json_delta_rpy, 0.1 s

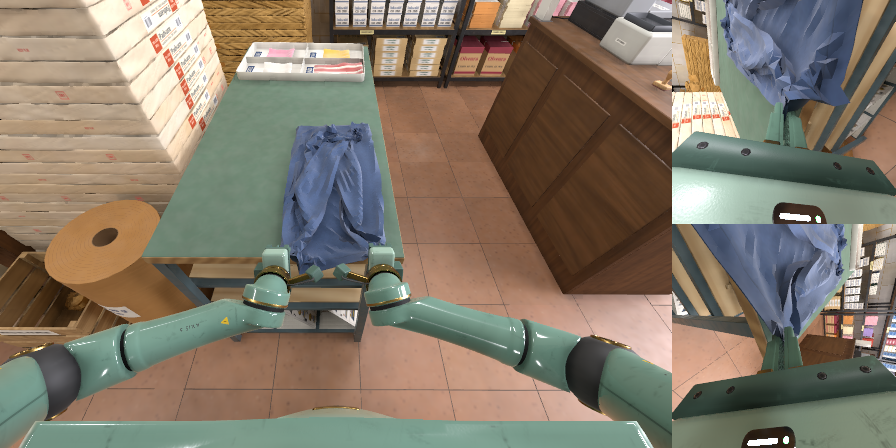R 473 -92 877, 84 0 -55, 55 0 84, 4. L 471 122 874, 84 -1 -55, -55 0 -84, 4. Base. Head 0 52. Camera 118 0 1443, 62 0 -79, 0 -100 0

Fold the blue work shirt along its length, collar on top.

{"right": {"position": {"x": -2.5, "y": 0.0, "z": 8.8}, "rotation": {"roll": 0.3, "pitch": 1.6, "yaw": 0.1}, "grip": 0.00}, "left": {"position": {"x": -2.7, "y": 0.5, "z": 9.4}, "rotation": {"roll": 0.1, "pitch": 1.6, "yaw": 0.0}, "grip": 0.02}}
